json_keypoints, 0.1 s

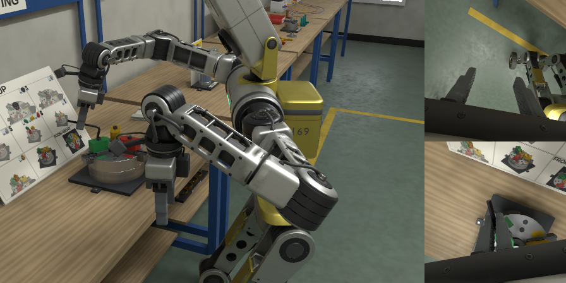R 529 -73 181, 28 5 -96, 18 -98 0, 5. L 260 420 222, 0 0 -100, -13 -99 0, 62. Base. Camera 210 1190 725, -4 -90 -43, -100 4 2
{"right": {"points": [494.6, -79.4, 295.9, 526.5, -61.0, 181.0, 530.9, -85.5, 181.0]}, "left": {"points": [259.6, 419.6, 341.6, 254.3, 379.3, 221.6, 265.3, 460.1, 221.7]}, "base": [0.0, 0.0, 0.000]}

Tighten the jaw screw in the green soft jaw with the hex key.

{"right": {"points": [493.0, -79.5, 293.9, 524.7, -62.4, 179.0, 528.9, -81.9, 179.0]}, "left": {"points": [259.5, 419.5, 341.6, 254.3, 379.2, 221.6, 265.3, 460.0, 221.7]}, "base": [0.0, 0.1, 0.000]}
